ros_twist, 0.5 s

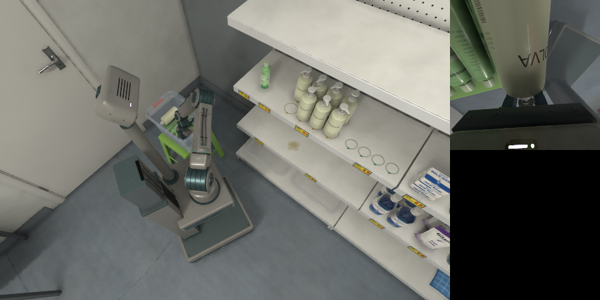R 73 430 524, -23 -32 -92, 41 -89 21, 28. Base. Camera 83 -446 1890, 13 45 -88, 90 -43 -9

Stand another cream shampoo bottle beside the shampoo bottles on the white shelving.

twist: {linear: {x: 0.002, y: 0.022, z: 0.171}, angular: {x: 0.04, y: 0.06, z: -0.01}}
gripper: {position: 0.000}
cmd_vel: {linear: {x: 0.000, y: 0.000}, angular: {z: 0.000}}
